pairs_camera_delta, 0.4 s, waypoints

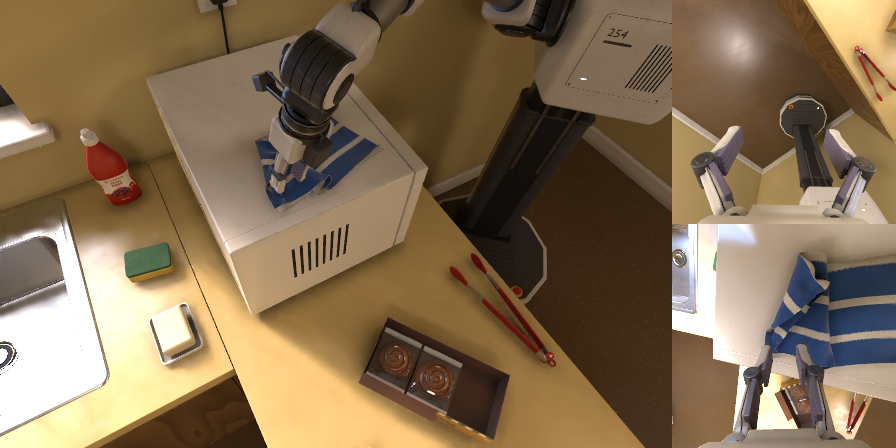R -76 -76 658, -25 46 85, 73 -49 48, 30. L 750 29 546, -4 55 84, -96 -24 12, 96. Camera 844, 4 -55 -84

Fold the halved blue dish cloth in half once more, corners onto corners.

R: position x=-9 y=-45 z=+5 rotation rx=-5.9 ry=+5.6 rz=-10.9 | L: position x=+0 y=+0 z=+0 rotation rx=+0.0 ry=-0.1 rz=+0.0
